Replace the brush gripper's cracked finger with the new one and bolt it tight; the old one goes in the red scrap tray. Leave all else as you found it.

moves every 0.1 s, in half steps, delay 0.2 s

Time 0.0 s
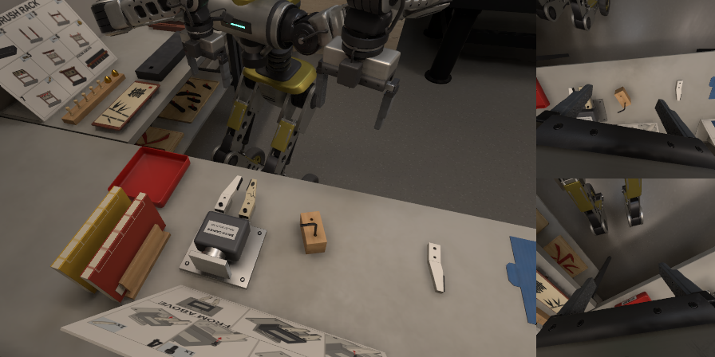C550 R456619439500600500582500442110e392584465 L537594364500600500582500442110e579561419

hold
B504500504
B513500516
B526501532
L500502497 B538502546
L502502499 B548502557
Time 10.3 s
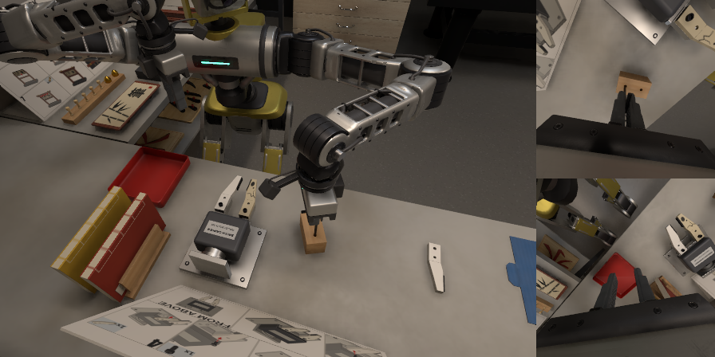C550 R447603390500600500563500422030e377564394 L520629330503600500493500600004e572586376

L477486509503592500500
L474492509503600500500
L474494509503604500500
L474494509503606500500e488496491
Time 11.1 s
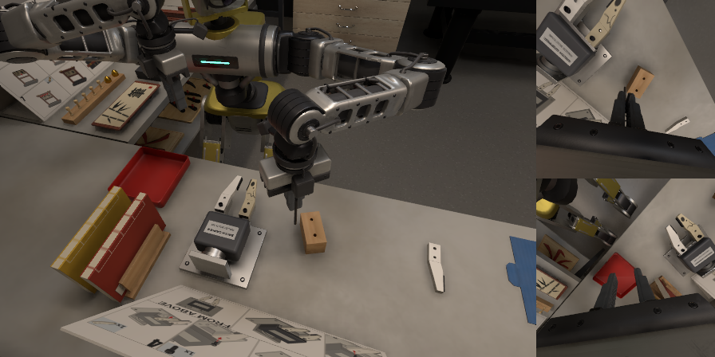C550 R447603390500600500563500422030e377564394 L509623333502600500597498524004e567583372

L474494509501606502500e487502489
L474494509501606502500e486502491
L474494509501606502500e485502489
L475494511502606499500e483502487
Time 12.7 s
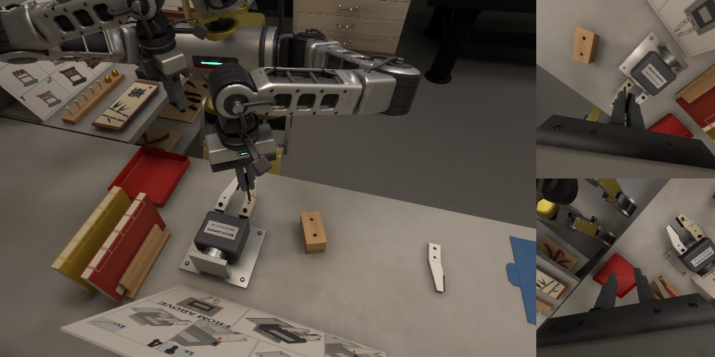C550 R447602390500600500563500422030e377564394 L486617341501600500401500487004e553580365

L484508505501570502500e492500496
L490524503501544502500
L494532502500520500500
L498522501498508501500
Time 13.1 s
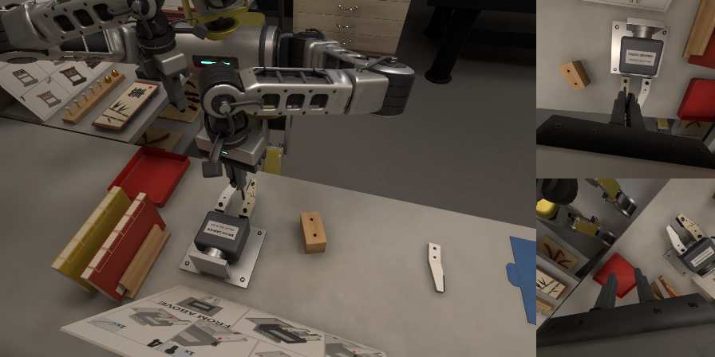C550 R447603390500600500563500422030e377564394 L482618342500600500411500545004e550579363

hold
L500500500500500500500
hold
L502500499500498500500
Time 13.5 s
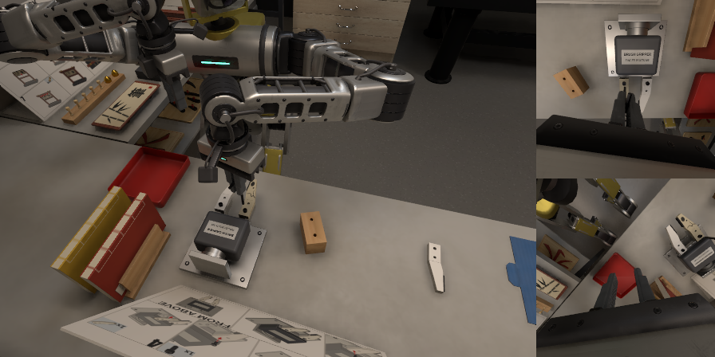C550 R447603390500600500563500422030e377564394 L482622343499600500414499551004e550582363

L503506498500490500500
L503512498500482500500
L503516498500478500500
L503514498500480500500
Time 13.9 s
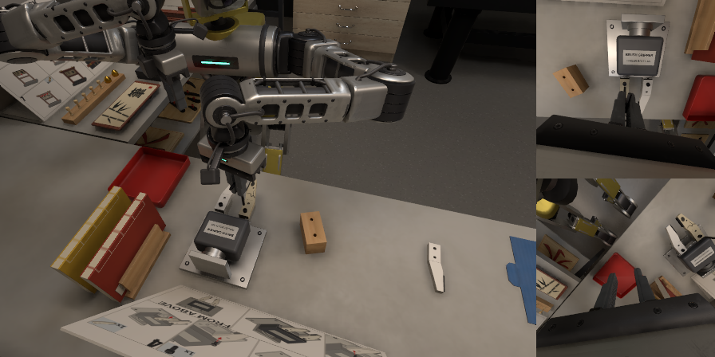C550 R447603390500600500563500422030e377564394 L482623342499600500412500548004e550582363

L500512497500486500500
L499510498500492500500
L500506500
hold
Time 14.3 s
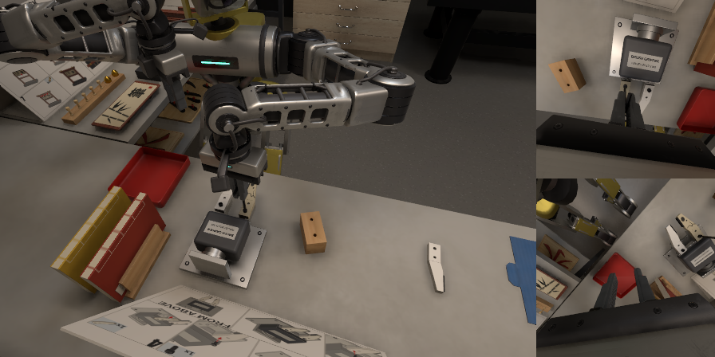C550 R447603390500600500563500422030e377564394 L483626342500600500406500534004e551583363

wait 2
L500502500
L500504503
L500506503
L500508500
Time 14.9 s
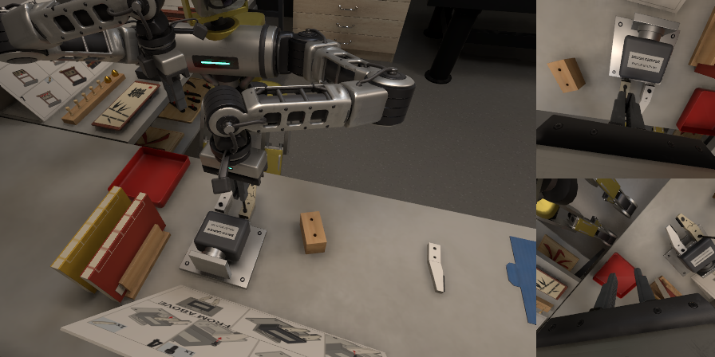C550 R447603390500600500563500422030e377564394 L483627342500600500406500534004e551583363

L499506498500498500500
L500504500
hold
hold
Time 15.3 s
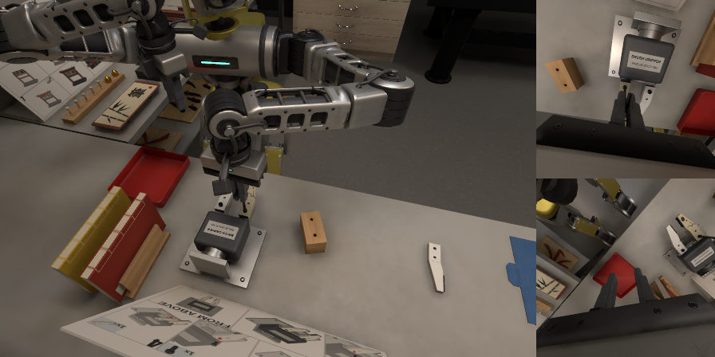C550 R447603390500600500563500422030e377564394 L483628342500600500406500533004e551584363

L502500499500488500500
L502500499502472499500
L504498499502450499500e502490503
L504498499499432498500e504486505
